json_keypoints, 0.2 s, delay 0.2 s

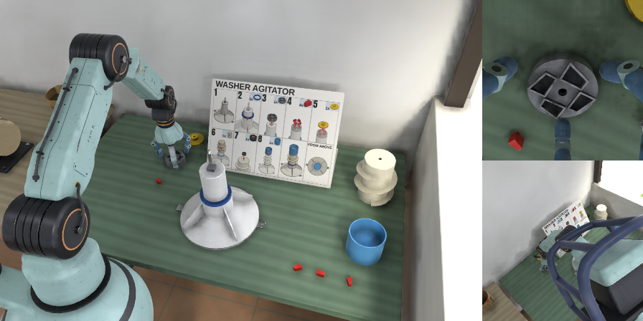R 534 54 23, 0 0 -100, -1 -100 0, 84, tips 0 -55 147, 41 24 147, -41 24 146. Base. Camera -355 -545 976, 67 27 -69, 31 -95 -7
{"arm": {"points": [533.7, 54.2, 143.4, 534.1, 105.9, 23.3, 533.5, 2.1, 23.4], "thumb": [0.0, -55.4, 146.9], "index": [41.1, 23.7, 146.6], "middle": [-40.5, 23.5, 146.2]}, "base": [0.0, 0.0, 0.000]}

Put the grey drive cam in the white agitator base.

{"arm": {"points": [533.6, 54.2, 137.4, 534.2, 110.5, 17.3, 533.5, -2.6, 17.5], "thumb": [0.0, -53.6, 146.9], "index": [47.1, 27.7, 146.5], "middle": [-47.5, 27.5, 146.2]}}
